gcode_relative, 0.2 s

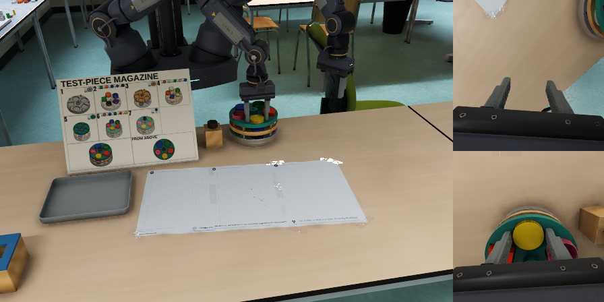R 359 241 100, 0 0 -100, -7 -100 0, 55. L 395 491 177, 0 0 -100, -86 -51 0, 58. Base. Camera 1516 -111 722, -83 17 -53, 22 97 -3

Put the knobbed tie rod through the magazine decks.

T1 G91 G1 X-0.1 Y0.0 Z6.6 A0.0 B0.0 C0.0 S63.0
